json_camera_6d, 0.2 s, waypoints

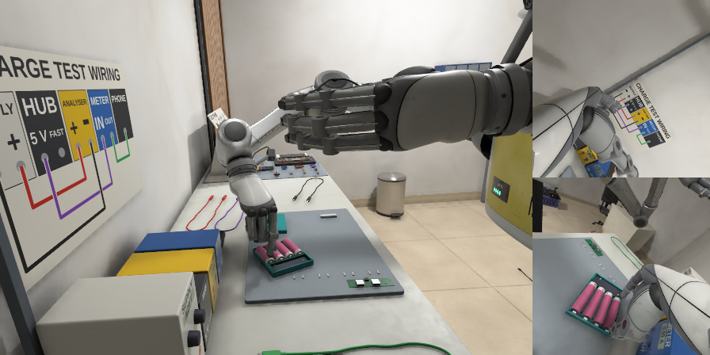R -5 136 648, 6 96 27, 37 23 -90, 33, tips 13 17 134, 16 85 135, 7 47 80, -11 43 71. L 72 -91 355, -66 -20 73, 73 -38 56, 104, tips 9 10 133, 25 -112 135, 6 -113 135, -11 -113 131. Base. Camera 364, -6 -96 -28
{"right": {"position": [-0.005, 0.136, 0.648], "rotation": [0.926, -0.154, 0.344, 0.373, 0.233, -0.898], "gripper": 0.033, "thumb": [0.013, 0.017, 0.134], "index": [0.016, 0.085, 0.135], "middle": [0.007, 0.047, 0.080], "ring": [-0.011, 0.043, 0.071]}, "left": {"position": [0.072, -0.091, 0.355], "rotation": [-0.162, -0.905, -0.393, 0.735, -0.377, 0.564], "gripper": 0.104, "thumb": [0.009, 0.010, 0.133], "index": [0.025, -0.112, 0.135], "middle": [0.006, -0.113, 0.135], "ring": [-0.011, -0.113, 0.131]}, "base": [0.000, 0.000, 0.000]}

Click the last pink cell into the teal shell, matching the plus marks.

{"right": {"position": [-0.004, 0.127, 0.644], "rotation": [0.926, -0.153, 0.345, 0.373, 0.230, -0.899], "gripper": 0.034, "thumb": [0.013, 0.016, 0.134], "index": [0.017, 0.085, 0.135], "middle": [0.007, 0.047, 0.080], "ring": [-0.011, 0.043, 0.070]}, "left": {"position": [0.073, -0.091, 0.355], "rotation": [-0.159, -0.906, -0.393, 0.735, -0.375, 0.565], "gripper": 0.104, "thumb": [0.009, 0.010, 0.133], "index": [0.025, -0.112, 0.135], "middle": [0.006, -0.113, 0.135], "ring": [-0.011, -0.113, 0.131]}, "base": [0.000, 0.000, 0.000]}
